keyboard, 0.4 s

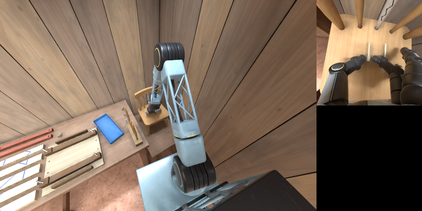R -71 884 737, -15 88 46, 84 -13 52, 16, tips 0 -21 174, 30 95 176, 0 18 177, -30 96 176. Camera 1161, 0 73 68, 100 0 0

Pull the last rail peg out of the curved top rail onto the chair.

> r24 i1 z20 thumb 0 -10 1 index 0 20 -11 middle 0 9 1 ring 0 22 -13
